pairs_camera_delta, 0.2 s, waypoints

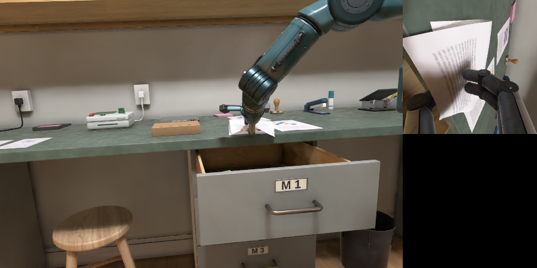R 149 -35 776, 10 33 94, 0 -94 33, 6, tips 0 -21 122, 10 -2 116, -10 -1 115. Camera 336, -5 -98 -18

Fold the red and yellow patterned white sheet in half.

grip=-3 thumb thumb_x=+0 thumb_y=+0 thumb_z=+0 index index_x=+0 index_y=-3 index_z=-1 middle middle_x=+0 middle_y=-4 middle_z=-1
